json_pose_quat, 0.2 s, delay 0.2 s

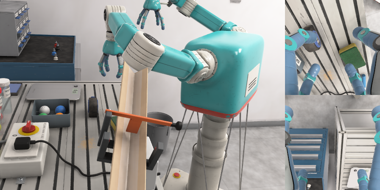R 419 2 287, 0 0 -100, 0 100 0, 126, tips 0 -73 123, 72 0 123, 0 72 123, -72 0 123. L 320 412 171, 0 0 -100, -34 -94 0, 70, tips 0 45 124, 38 0 124, 0 -38 124, -38 0 124. Camera -334 1240 558, 48 -78 -41, -83 -55 8
{"right": {"position": [0.419, 0.002, 0.287], "rotation": [0.001, 0.000, -1.000, 0.000], "gripper": 0.126, "thumb": [0.000, -0.073, 0.123], "index": [0.072, 0.000, 0.123], "middle": [0.000, 0.072, 0.123], "ring": [-0.072, 0.000, 0.123]}, "left": {"position": [0.320, 0.412, 0.171], "rotation": [0.001, 0.985, -0.171, -0.001], "gripper": 0.070, "thumb": [0.000, 0.045, 0.124], "index": [0.038, 0.000, 0.124], "middle": [0.000, -0.038, 0.124], "ring": [-0.038, 0.000, 0.124]}}

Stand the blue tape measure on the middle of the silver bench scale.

{"right": {"rotation": [0.000, 0.001, -1.000, 0.000]}, "left": {"position": [0.339, 0.451, 0.146], "rotation": [-0.001, 0.957, -0.289, 0.000], "gripper": 0.106, "thumb": [0.000, 0.059, 0.123], "index": [0.060, 0.000, 0.123], "middle": [0.000, -0.060, 0.123], "ring": [-0.060, 0.000, 0.123]}}
